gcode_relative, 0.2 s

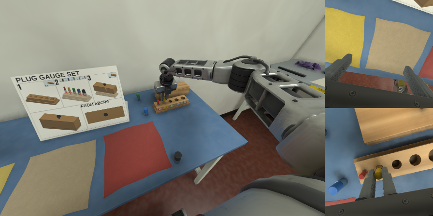R 599 -215 940, 21 0 -98, 1 -100 0, 15. L 396 404 1088, 0 0 -100, 0 -100 0, 110. Base. Head -20 43. Camera 118 -29 1337, 69 -25 -68, -34 -94 0

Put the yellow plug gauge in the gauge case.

T1 G91 G1 X0.4 Y0.3 Z-4.1 A0.0 B0.0 C0.0 S0.0
